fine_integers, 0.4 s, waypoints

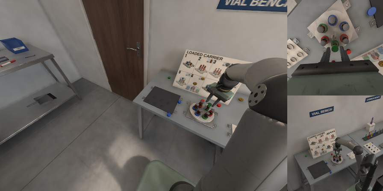R 548 19 88, 0 0 -100, 51 86 0, 31. Base. Camera 2 190 557, 60 35 -72, 50 -86 0
54786,1882,8815,8345,30266,41,3135,0,0,0

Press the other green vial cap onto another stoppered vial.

54924,6408,14231,7697,29243,-271,4035,0,-20,0
